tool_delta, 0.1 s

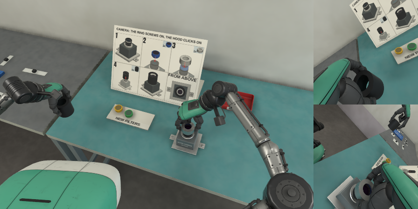R 70 738 498, 0 100 0, -100 0 9, 26, tips 15 18 124, 14 75 125, 6 44 65, -10 41 58, -21 40 52. L -393 664 568, 0 100 0, -18 0 -98, 49, tips 15 -13 124, 23 -78 126, 6 -77 126, -10 -43 56, -22 -42 51. Camera 1636, -5 77 64, 100 6 0

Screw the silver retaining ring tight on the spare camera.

R500499502500500534485t502520495i504477494m500501498r499501499l500500500 L501500500500500500485t504458487i498523495m500519494r500501500l500500500
